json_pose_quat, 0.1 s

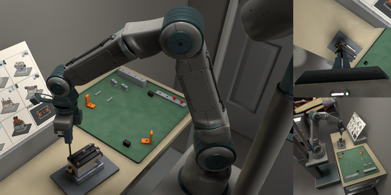R 451 205 194, 0 0 -100, 55 -83 0, 4. Base. Camera -101 662 922, 41 -67 -62, -81 -58 8
{"arm": {"position": [0.451, 0.205, 0.194], "rotation": [0.001, 0.957, 0.289, 0.000], "gripper": 0.004}, "base": [0.000, 0.000, 0.000]}

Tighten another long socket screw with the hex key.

{"arm": {"position": [0.451, 0.205, 0.192], "rotation": [0.001, 0.999, 0.036, 0.000], "gripper": 0.000}}
